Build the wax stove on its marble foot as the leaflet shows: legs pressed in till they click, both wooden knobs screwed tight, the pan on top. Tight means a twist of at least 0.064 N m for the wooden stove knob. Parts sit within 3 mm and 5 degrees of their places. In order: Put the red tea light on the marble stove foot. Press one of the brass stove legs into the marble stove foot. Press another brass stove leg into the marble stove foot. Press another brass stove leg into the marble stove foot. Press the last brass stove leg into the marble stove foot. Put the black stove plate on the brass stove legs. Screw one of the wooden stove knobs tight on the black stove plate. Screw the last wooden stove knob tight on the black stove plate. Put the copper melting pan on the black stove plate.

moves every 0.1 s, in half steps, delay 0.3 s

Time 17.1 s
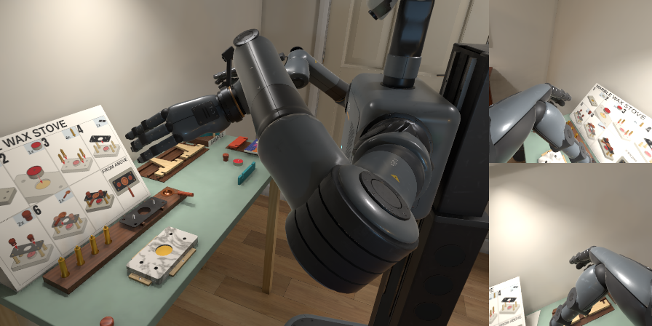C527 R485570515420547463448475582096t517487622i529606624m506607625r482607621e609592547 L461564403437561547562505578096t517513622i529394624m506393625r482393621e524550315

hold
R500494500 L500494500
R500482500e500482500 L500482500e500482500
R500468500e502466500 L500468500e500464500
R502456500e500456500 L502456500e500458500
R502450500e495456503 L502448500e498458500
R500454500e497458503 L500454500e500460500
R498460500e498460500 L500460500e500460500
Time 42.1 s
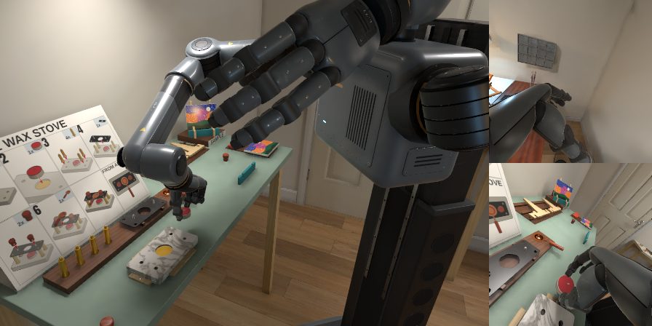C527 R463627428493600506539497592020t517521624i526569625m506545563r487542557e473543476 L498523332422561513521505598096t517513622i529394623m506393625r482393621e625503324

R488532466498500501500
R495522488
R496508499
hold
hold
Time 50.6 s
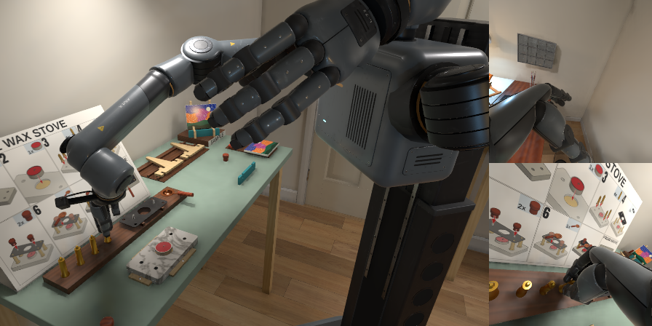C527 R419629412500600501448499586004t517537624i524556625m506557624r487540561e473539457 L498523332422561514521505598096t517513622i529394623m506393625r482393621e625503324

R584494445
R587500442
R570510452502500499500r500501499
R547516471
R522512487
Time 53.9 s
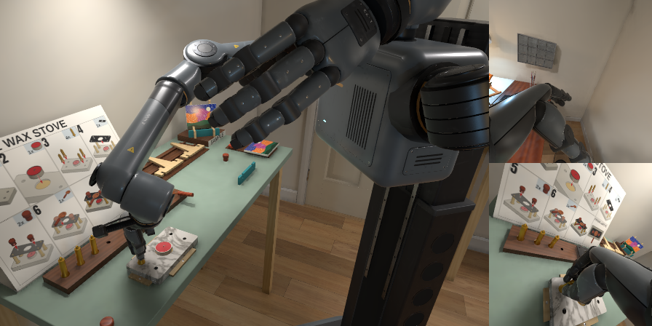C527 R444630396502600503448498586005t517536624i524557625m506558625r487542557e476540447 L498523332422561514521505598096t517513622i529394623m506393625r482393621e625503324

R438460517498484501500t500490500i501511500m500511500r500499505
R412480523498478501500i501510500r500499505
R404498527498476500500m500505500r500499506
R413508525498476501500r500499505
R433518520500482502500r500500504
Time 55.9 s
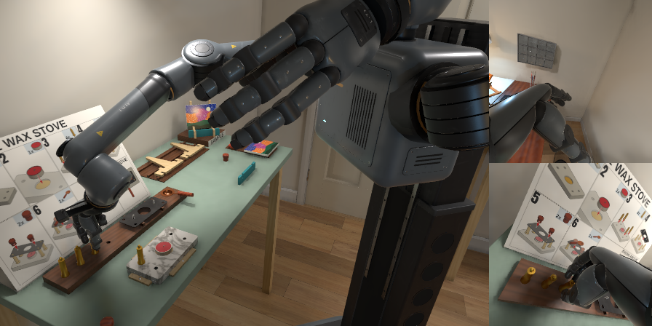C527 R415631404500600500428500569021t517528624i525565625m506566625r487540566e474541453 L498523332422561514521505598096t517513622i529394623m506393625r482393621e625503324

Rt500505500i499493500m500495500
Rt500505500i499494500m500495500
Rt500505500i499494500m500495500
Rt500500499m500495500
Rt500500499i500498499m500497500
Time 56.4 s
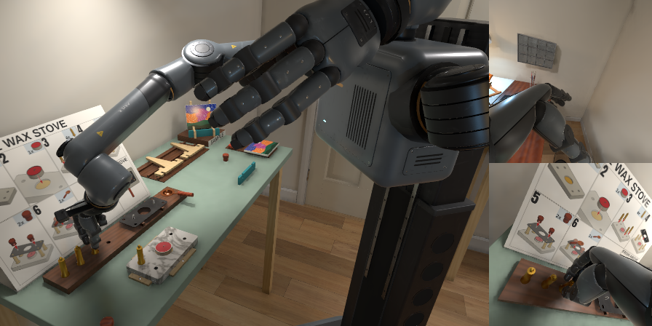C527 R415631404500600500428500569009t517534624i524558625m506560625r487540566e474541453 L498523332422561514521505598096t517513622i529394623m506393625r482393621e625503324

Rt501506498i500496498m500499499
Rt501512497i500495498m500498498r500500497
Rt501509498i500496499m500499499
Rm500498499r500500497
R500498500r500500497
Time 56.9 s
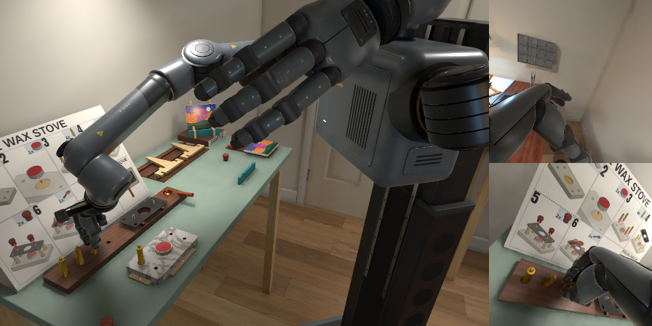C527 R415631404500600500428500569005t517535624i524555625m506557625r487540566e474541453 L498523332422561514521505598096t517513622i529394623m506393625r482393621e625503324

R500492500r500500497
R502484500
R503478503r500501498
R509476504
R528478511
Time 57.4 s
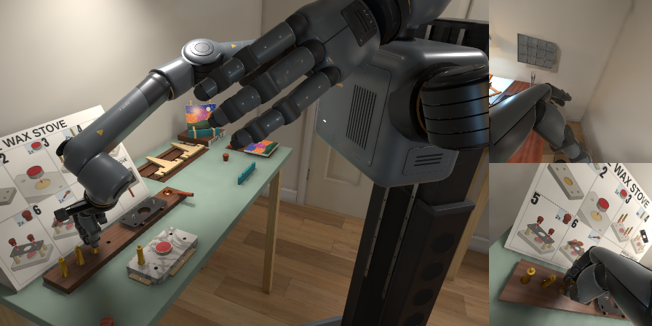C527 R415630404500600500428500569004t517536623i524555625m506557625r487540561e474540453 L498523332422561514521505598096t517513622i529394623m506393625r482393621e625503324

R548482522
R570488532
R587490540t501507498i500495498m500496498r500501499
R596496543t501508498r500501498
R598498543502500499500
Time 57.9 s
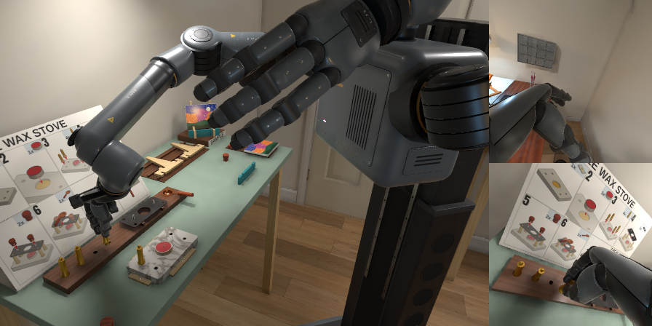C527 R423624407500600500428500569004t517536623i524555625m506557625r487541560e473534459 L498523332422561514521505598096t517513622i529394623m506393625r482393621e625503324

R593504542r500501498
R581506537
R561512528
R539516518
R520512509
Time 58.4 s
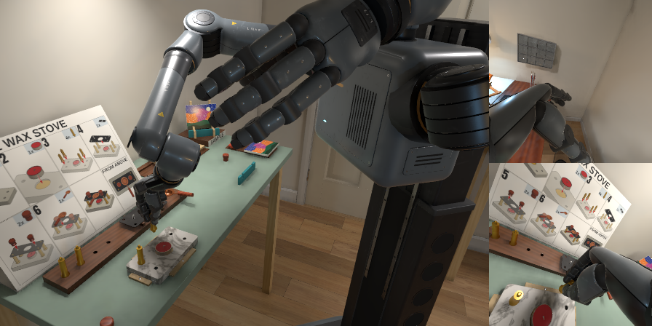C527 R448624418500600500428500569004t517536624i524555625m506557624r486543557e473526472 L498523332422561514521505598096t517513622i529394623m506393625r482393621e625503324

hold
hold
hold
R499502498502502500500
R499506496503502503500
R501510496
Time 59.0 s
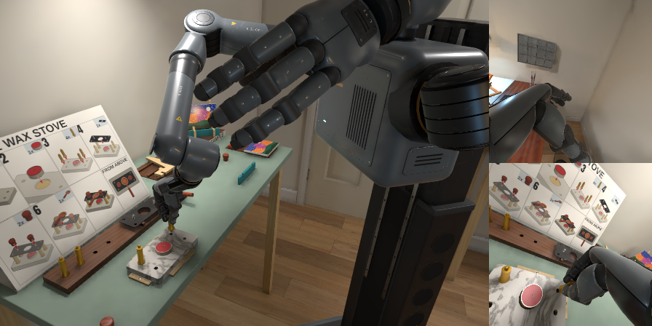C527 R456626422500600501428500569004t517536624i524555625m506557624r486543557e473526474 L498523332422561514521505598096t517513622i529394623m506393625r482393621e625503324

R500512498
R500514500
R500514500
R500512500
R500510500
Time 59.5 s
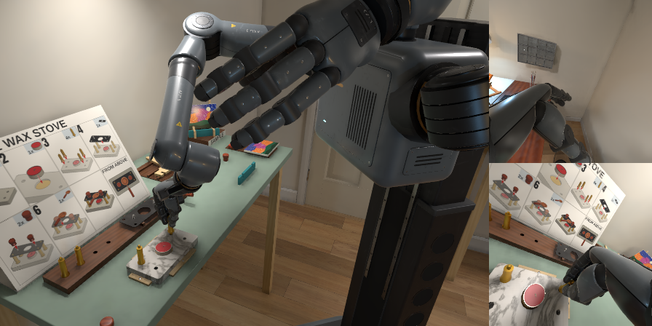C527 R455628421499600502429498570004t517536624i524555625m506557624r486543557e472528472 L498523332422561514521505598096t517513622i529394623m506393625r482393621e625503324

hold
R500506500
hold
hold
R500498500
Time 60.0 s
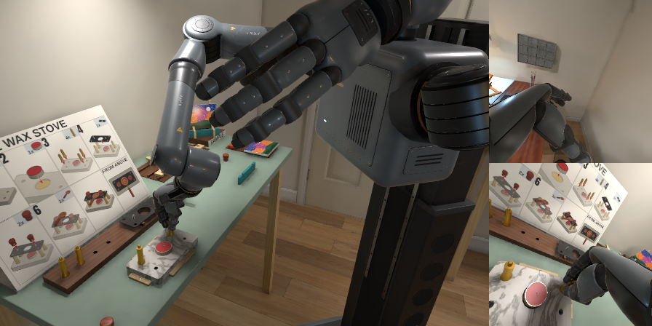C527 R455631421499600503428497570003t517537623i524555625m506557624r486543557e472529471 L498523332422561514521505598096t517513622i529394623m506393625r482393621e625503324

R500494500
R500494500
Rt501506499i500496499
Rt501507498r500499501
hold
Rt501506498m500497498
R500500500t500502500i500499500m500499500r500501499
R500498500t500499500i500501500m500501500r500501499
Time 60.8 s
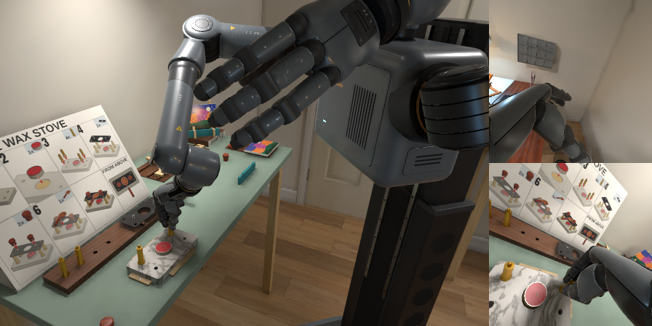C527 R455630421499600502428498570004t517536624i524555625m506558625r487542558e472529472 L498523332422561514521505598096t517513622i529394623m506393625r482393621e625503324

R502482500t500499500i500502500m500501500
R497464497500498500500t500498500i500502500m500502500
R477452486500492500500t500497500i500502500m500502500
R452452471500484500500t500495500i501507500m500505500r500499502
R423466454500474498500t500490500i501512500m500510500r500499505
R406484441499466498500i501511500r500498506
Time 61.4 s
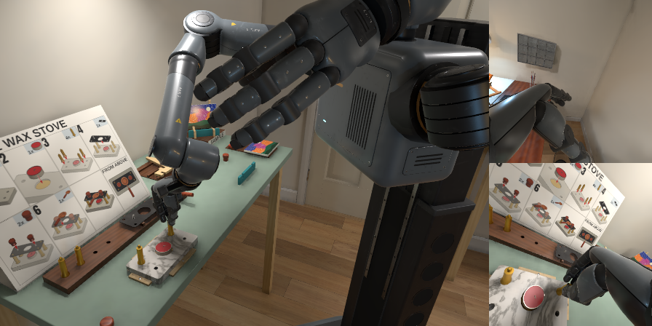C527 R455626421499600502428498569008t517535624i524557625m506560625r486543557e473526473 L498523332422561514521505598096t517513622i529394623m506393625r482393621e625503324

R396494437498462500500r500498506
R396500439498462500500i500503499r500499505
R401504442498464500500i500501499
R408508446498468501500r500500502
R428516457498476501500
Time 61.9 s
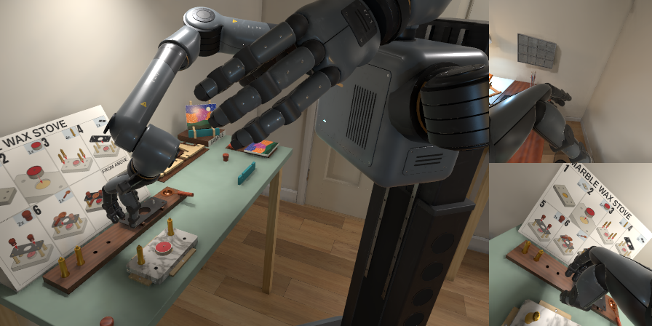C527 R431619406500600502411499546029t516524624i526570625m506570625r487540564e473524469 L498523332422561514521505598096t517513622i529394623m506393625r482393621e625503324

R452524471498484501500
R475518485
hold
hold
hold
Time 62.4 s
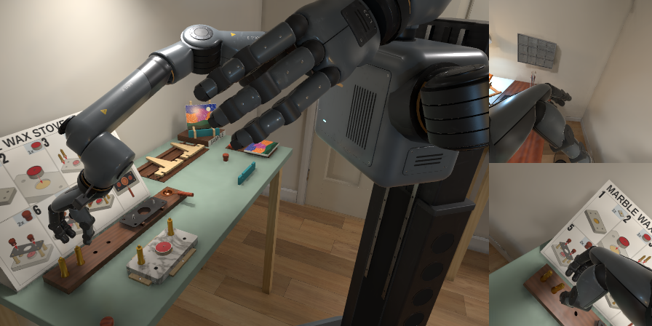C527 R412622395501600501403500525030t516524624i526570624m506570625r487540566e473533459 L498523332422561514521505598096t517513622i529394623m506393625r482393621e625503324

R500512500
R500524500
R500532500
R500534500t500504499i500498500m500496499
R502526500t500506499i500496500m500494499
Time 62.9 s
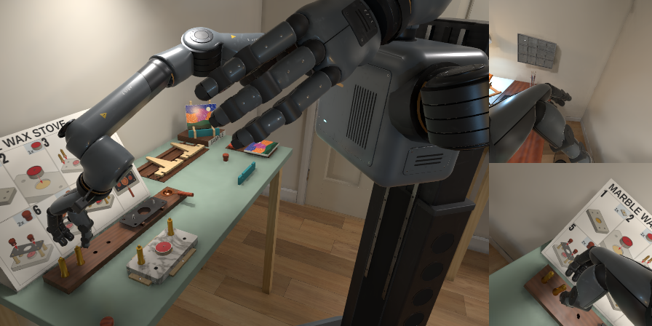C527 R411624395500600501403500524030t516524624i526570624m506570625r487540566e473535459 L498523332422561514521505598096t517513622i529394623m506393625r482393621e625503324

R500514500t500505500m500495500
Ri500496500
Rt501501500i500499500m500499500
Rt501505499i500497500m500497499r500500497
Rt500505500i500496500m500495500r500500501
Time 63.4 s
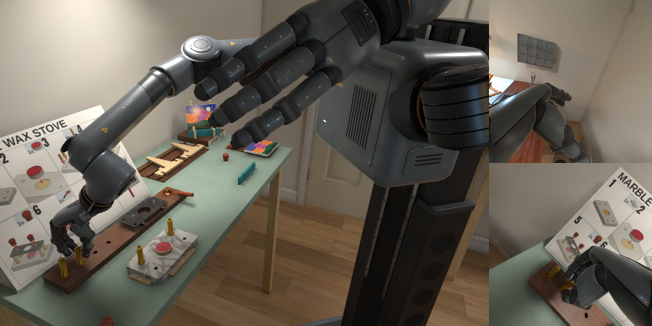C527 R411631395500600501403500524021t516529624i525567624m506565625r487540566e473539457 L498523332422561514521505598096t517513622i529394623m506393625r482393621e625503324

Rr500500501
Rt500503500i500496500m500496500
Rt500504500i500496500m500495500
Rt500504500i500496500m500495500
Rt500502500i500495500m500495500
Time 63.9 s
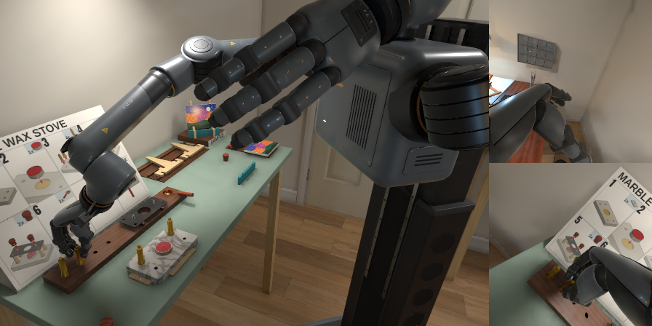C527 R411631395500600501403500524011t517534624i525562624m506560625r487540567e473539457 L498523332422561514521505598096t517513622i529394623m506393625r482393621e625503324

Rt500499500i500495500m500501500
Rt500504499i500499500m500498499
Rt501509497i500499499m500497498r500500498
Rt501508498r500500497
Ri500498499m500496499
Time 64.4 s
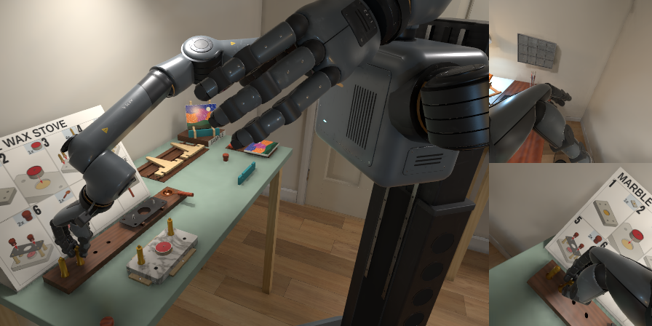C527 R411631395500600501403500524006t517534624i524557625m506556625r487540567e473539457 L498523332422561514521505598096t517513622i529394623m506393625r482393621e625503324

Ri500497499r500500497
Rr500500497
Rr500500497
hold
R500492500t500506498r500501498
